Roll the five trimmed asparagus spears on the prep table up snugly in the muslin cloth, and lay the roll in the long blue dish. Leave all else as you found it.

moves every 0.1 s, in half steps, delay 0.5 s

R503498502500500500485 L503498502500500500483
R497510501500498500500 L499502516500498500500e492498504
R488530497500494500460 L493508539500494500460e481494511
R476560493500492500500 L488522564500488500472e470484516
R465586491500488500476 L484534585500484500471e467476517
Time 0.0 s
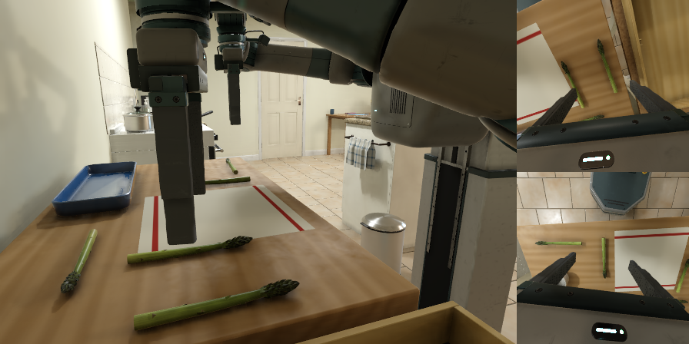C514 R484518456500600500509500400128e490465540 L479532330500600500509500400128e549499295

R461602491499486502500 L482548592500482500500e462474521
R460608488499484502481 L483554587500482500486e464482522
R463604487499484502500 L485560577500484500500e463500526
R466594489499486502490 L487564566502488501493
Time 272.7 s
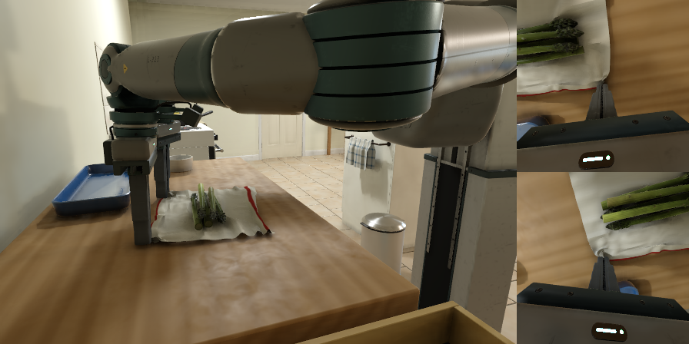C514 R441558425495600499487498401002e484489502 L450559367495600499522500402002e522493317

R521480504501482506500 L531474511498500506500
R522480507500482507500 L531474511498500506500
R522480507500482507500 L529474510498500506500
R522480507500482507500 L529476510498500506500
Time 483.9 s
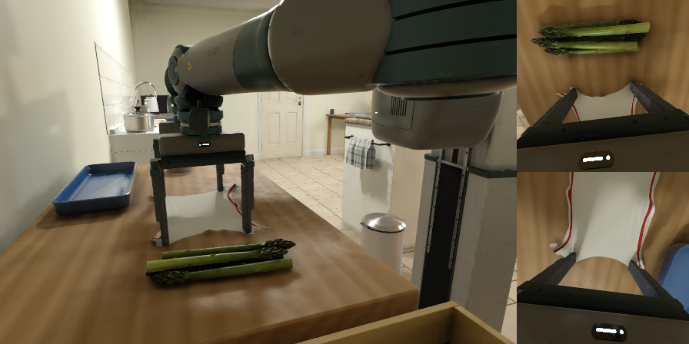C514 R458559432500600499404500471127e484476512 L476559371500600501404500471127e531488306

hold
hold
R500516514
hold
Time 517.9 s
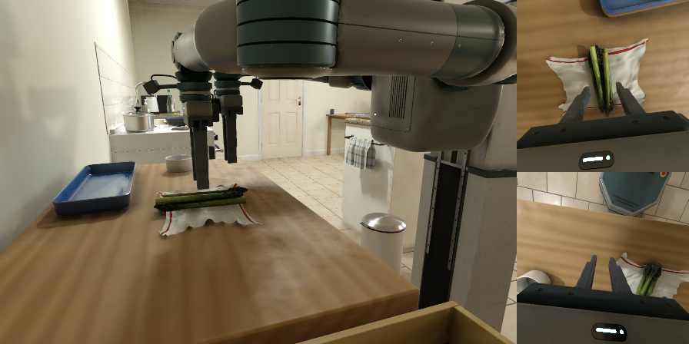C514 R480544457500600500528500404030e490469540 L467546411500600500471500596063e507483336

R501500496500498500503 L443498539
R500500493 L426498554
R501500491500500500495 L423500557499500502491
R501500488 L433498554
R500500486 L443498549501500503491
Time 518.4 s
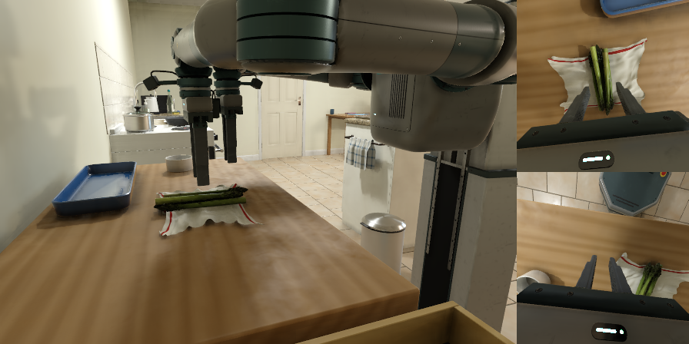C514 R480544457500600500528500404030e490469540 L467545411500600500471500596063e507482336

R497502483 L455498542
R496504481500500500496 L464502536501500503491
R492510476 L471508533
R489512473 L472512532499500502495
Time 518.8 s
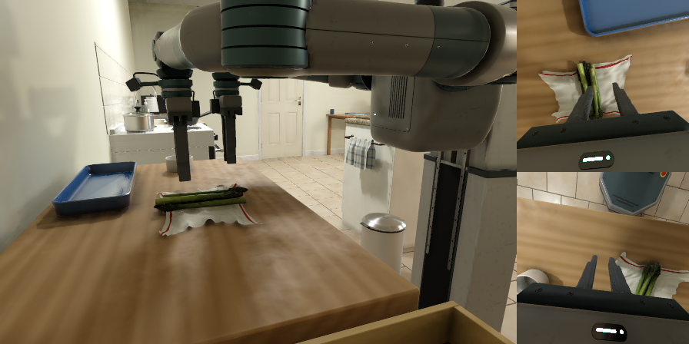C514 R480545456500600501529500404028e490469539 L455545419501600500471500596047e502482347

R486516471 L476514529
R483518467500500500496 L479516527500500500495
R482522462 L484518523
R482520462 L489520517
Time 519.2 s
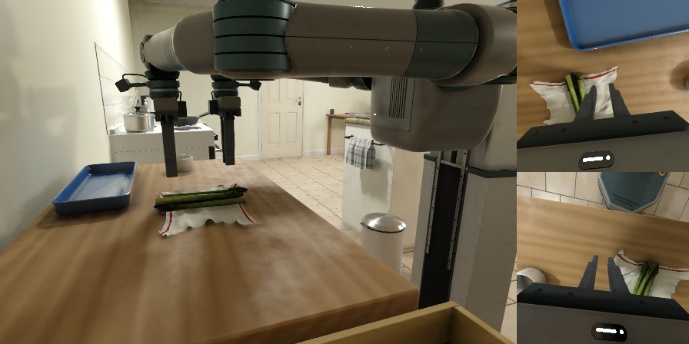C514 R479545453500600501529501404024e489470537 L447545426500600500471500596029e499482358

R487514472499500502500 L495514511
hold
R501502496 L502500501
hold
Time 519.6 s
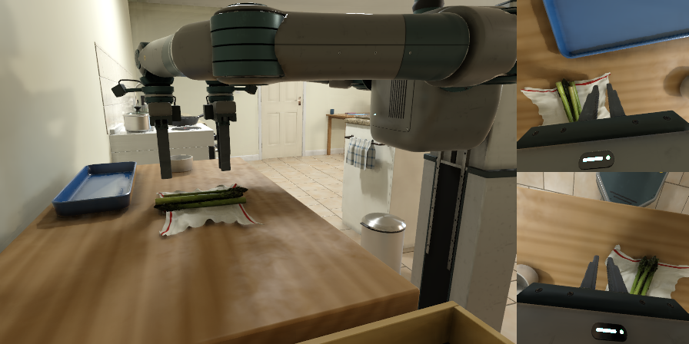C514 R476548448501600501529500404020e487472532 L442548431501600500471501596019e497483365

hold
hold
hold
hold
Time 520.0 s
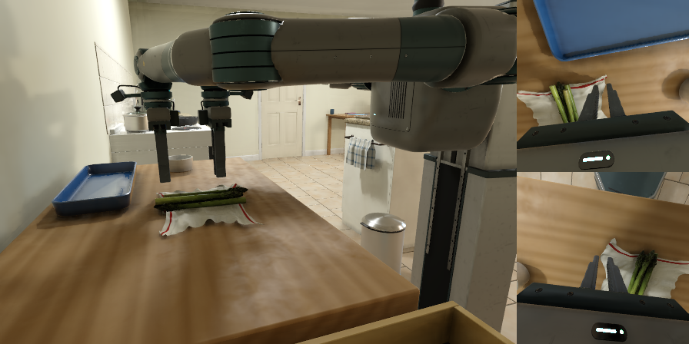C514 R474551443500600500529500404020e486474527 L441551433501600500471501596019e496485369

R502498497
L502498497
hold
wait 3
R503506499 L503506499
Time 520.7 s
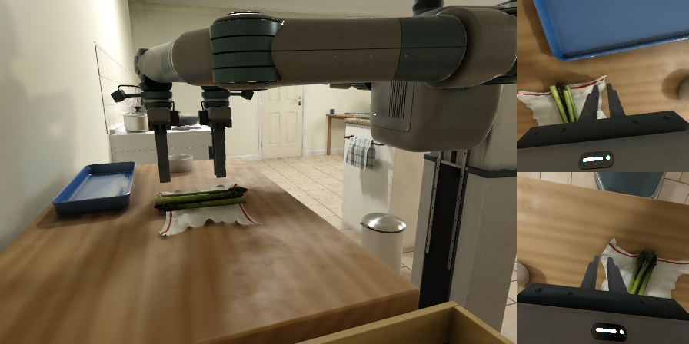C514 R474551443500600500529500404020e486474527 L441551433500600500471500596019e496485369

R503514502 L503516499e502504501
R502520501 L503522499e502508501
R502522501 L503522499
R500524500 L503522499
R503522499 L503522499
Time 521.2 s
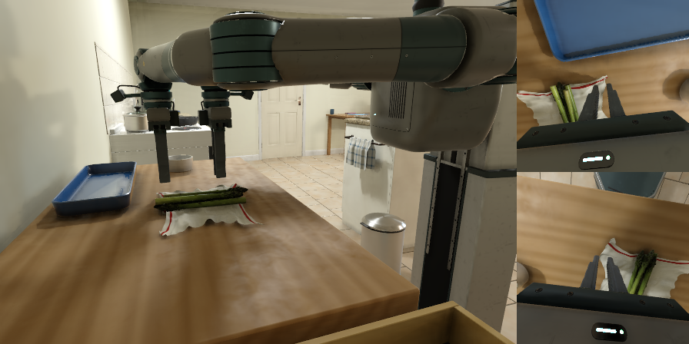C514 R474551443500600500529500404020e486474526 L441551433500600500471500596019e496485368

R503516499
hold
L503500499
hold
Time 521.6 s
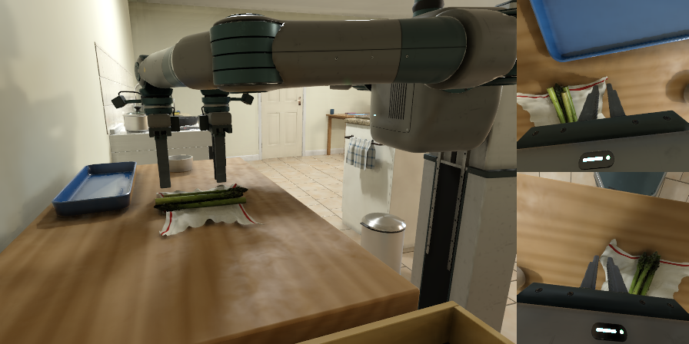C514 R474555443500600500529500404020e486476526 L441555433500600500471500596019e496486368

hold
hold
R502500501 L502502501
R502508501 L502508501
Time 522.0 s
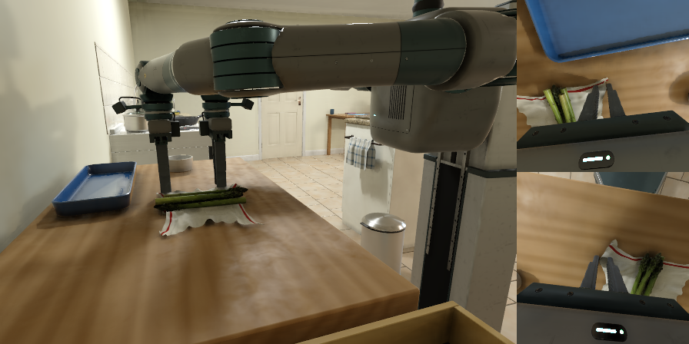C514 R474557443500600500529500404020e486478526 L441557433501600500471500596019e496488368

R503512499 L503512499
R501512498 L501512498
R501508498 L501510498
L503508499
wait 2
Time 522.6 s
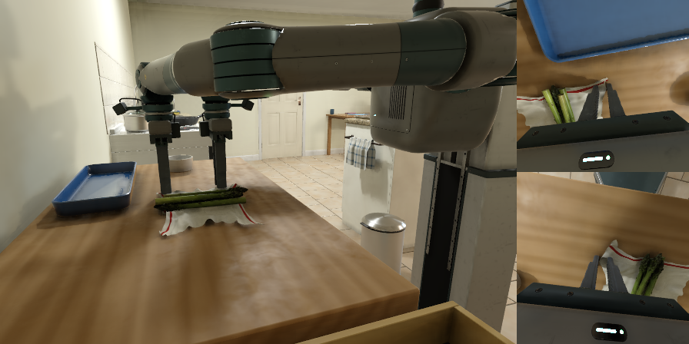C514 R474558443500600500529500404020e486478526 L441558433500600500471500596019e496488368

hold
L503506499
R501504498500500500497 L502506497502500501503
hold
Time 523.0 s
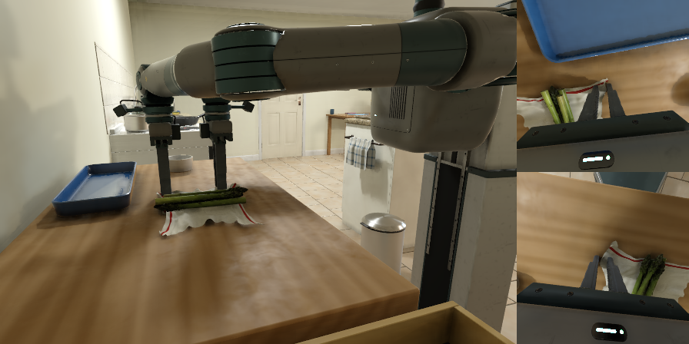C514 R474559443500600500529500404020e486479526 L441559433500600499471501596020e496489369

R502504497 L503504495500500500492
R502504497502500501497 L504504493
R503504495502500501495 L503504495500500500497
R503504495 L504504493
R503504495500500500497 L503506495500500500497
L504506493
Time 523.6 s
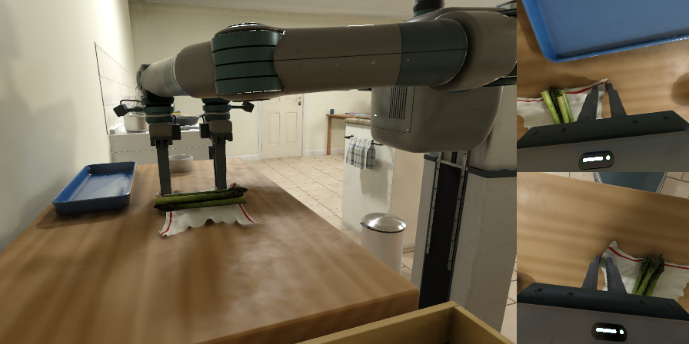C514 R474559443500600500529500404017e486480526 L441559433500600500471500596020e496489368

R502502497500500500497
R503504495 L504504493
R503504495500500500505 L504506493500500500497
R503504495 L504506493
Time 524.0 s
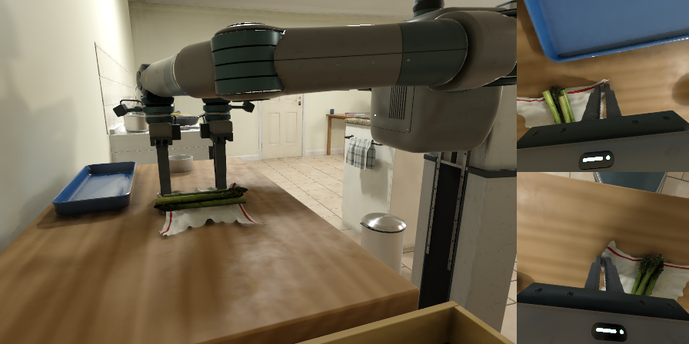C514 R474559442500600500529500404007e485479526 L441559432500600499471500596006e497489368

R503504495500500500497
L505504496
L505506496501500498497
hold
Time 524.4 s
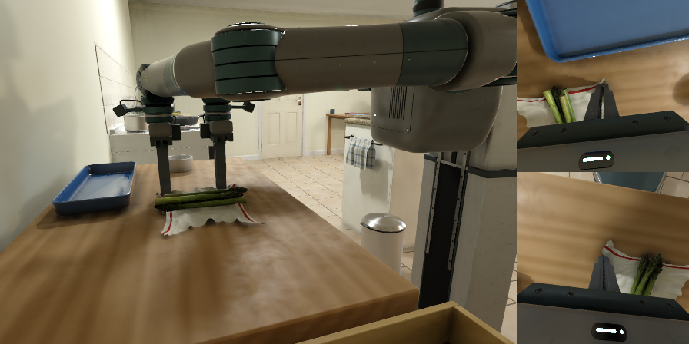C514 R474559442500600500529500404002e485479525 L441559432500600500471500596002e497489367

hold
hold
hold
hold
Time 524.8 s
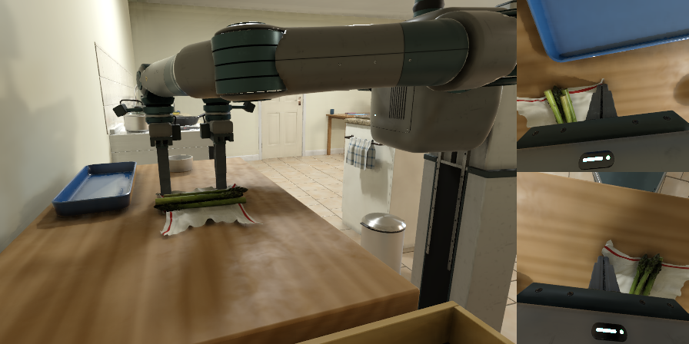C514 R474559442500600500528500404002e485480525 L441559431499600500471500596002e497489366

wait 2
R502500497 L503502495
R501496496501498498500 L503498495
R502490494 L503492495
R503482495 L504484493
R506470492 L506472492
R509462489 L508460488
R509458487 L509458487
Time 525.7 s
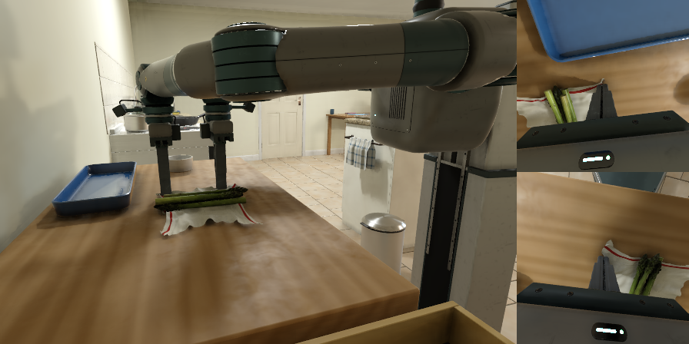C514 R475559441500600500529500404002e485479525 L442559431500600500471500596002e497489366

R506460484 L508460484
R505462482 L508464484498500499500
R506464480502500501500 L508464481
R507466478503500502500 L508462477503500499500
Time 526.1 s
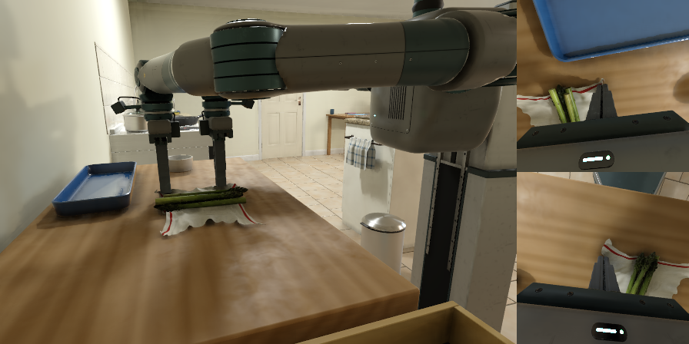C514 R475556440501600500529500404002e485478524 L442556430500600500471500596002e497488365

R511464473506500502500 L509462472506500502500
R512464467508500503500 L511466466508500503500e510486456
R514466464508500503500 L512470465508500503500
R514472461511500505500 L513474463511500502500
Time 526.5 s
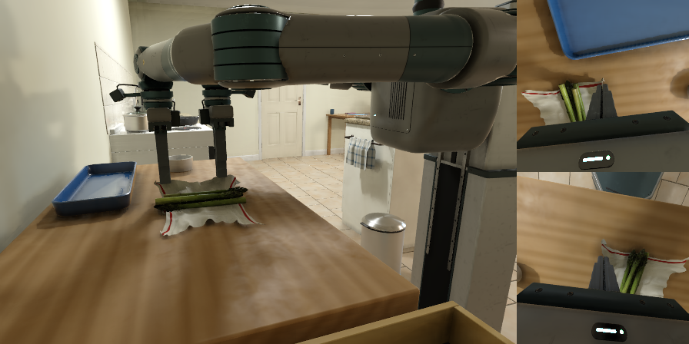C514 R476549438501600500529500404002e485474522 L443550427500600500471500596002e498485362

R513478463514500504500 L513480463515500503500
R513482463517500504500 L514482461517500504500
R513486463518500505500 L514484461518500505500
R513490463518500505500 L514488461518500505500
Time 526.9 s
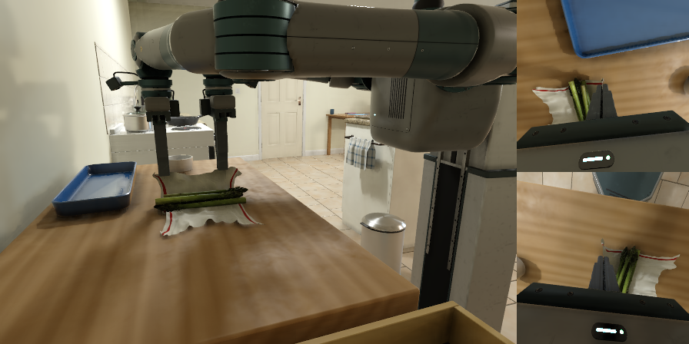C514 R477543433500600504529504404002e485470516 L444544423499600503471497596002e499482356

R513492463519500508500 L513494463518500505500
R513496463519500508500 L513498463518500505500
R513500466519500508500 L514500464521500504500
R513504466520500506500 L513502466521500504500
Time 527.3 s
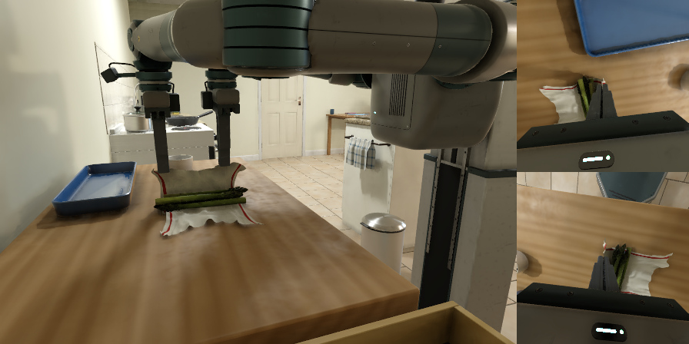C514 R479540427497599512529512405002e485465505 L446541416497599511472489595002e503482346

R513506466520500506500 L513508470521500504500
R511508469520500506500 L511510473520500506500
R512512472520500506500 L508516477520500506500
R511514476517498507500 L509516479520500506500
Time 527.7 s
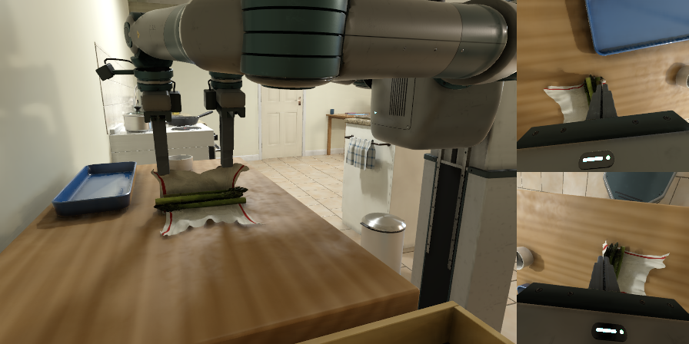C514 R481539420494597523528523407002e486463491 L448540409494597521472478593002e508485334

R510516478517498507500 L508518484518500505500e534528460
R508518481517500507500 L507518486518500505500
R507518483516500506500 L507516490516500506500
L504510493511500505500
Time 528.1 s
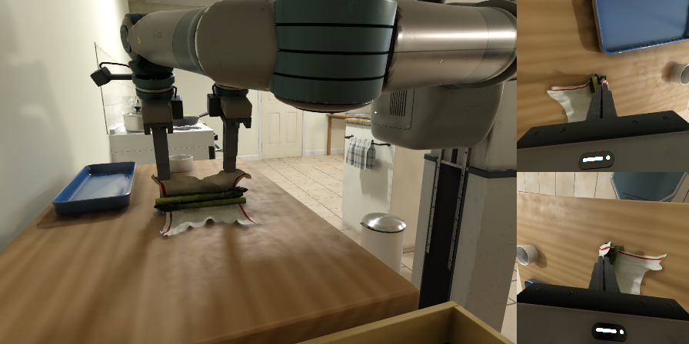C514 R483540414491594534527535411002e489462477 L450541404491594533473466590002e515490324

R505504496506500502500
L502502501
R502498504
L502498501
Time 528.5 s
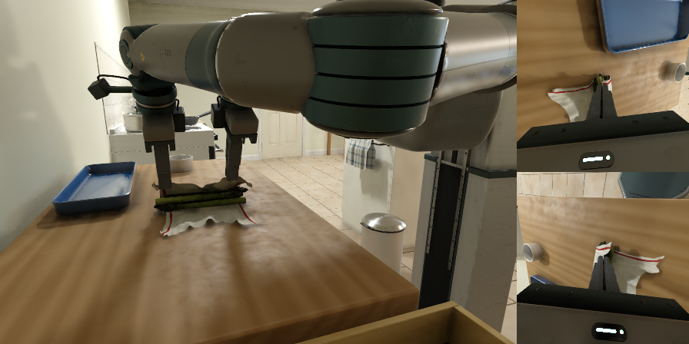C514 R484544410487589544526545415002e493465465 L451545401488589543474455586002e521495317

hold
hold
hold
R502498504 L501496506
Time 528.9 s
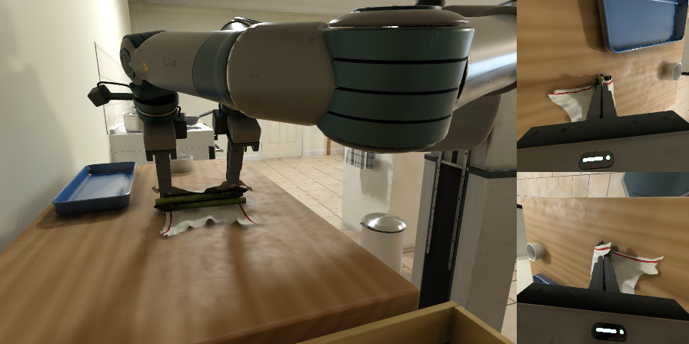C514 R484545409486587547526549417002e495466460 L451546400486588546475452584002e524497314

hold
hold
R502498504
L503498502
hold
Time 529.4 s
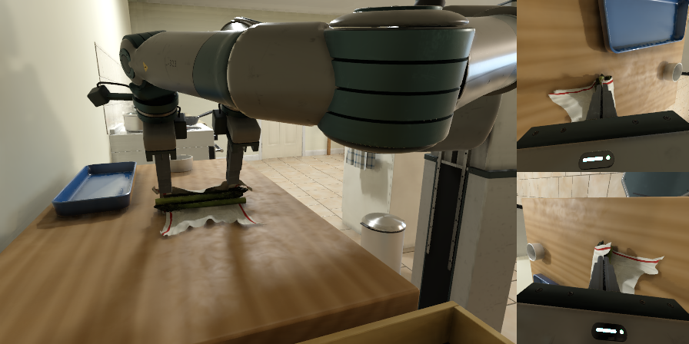C514 R484545409487587547526549417002e495466460 L451546400486588546475452584002e524497314

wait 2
R503504499505500503500 L503502499506500502500
R503510495511500505500 L504508498512500503500
R506516492516500506500 L505512496517500504500
R507516490516498506500 L505512496517500504500
